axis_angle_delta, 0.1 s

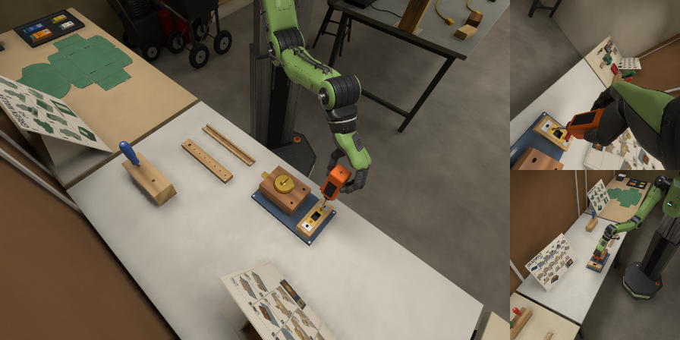R 675 -160 234, 13 -32 -94, 89 46 -3, 36, tips 16 20 124, 22 71 125, 4 71 125, -12 71 121. Base. Camera 928 -480 806, -51 18 -84, 32 95 1

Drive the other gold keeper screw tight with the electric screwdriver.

position: 0.0 0.0 -0.3; rotation: 0.64 0.73 0.22 0.2; gripper: 2.1; thumb: 0.3 3.7 -1.3; index: -0.1 -2.0 -0.6; middle: 0.0 -0.9 -0.3; ring: 0.0 -0.6 -0.1
base: 0.0 0.0 0.0
